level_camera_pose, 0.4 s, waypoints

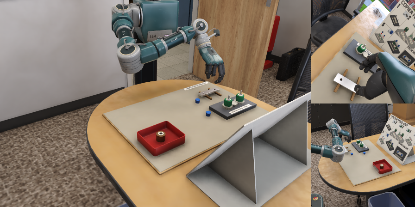R 259 472 1066, 1 100 0, 57 -1 -82, 41, tips 15 19 124, 24 75 126, 6 75 126, -10 41 66, -21 39 60. Base. Camera 566, 1 49 87, 100 -1 0
R565618517501600500557499418041t500500500i500500500m500500500r500500500l500500500 B500500500

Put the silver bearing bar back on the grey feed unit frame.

R562634518500600500557500418041t500499500
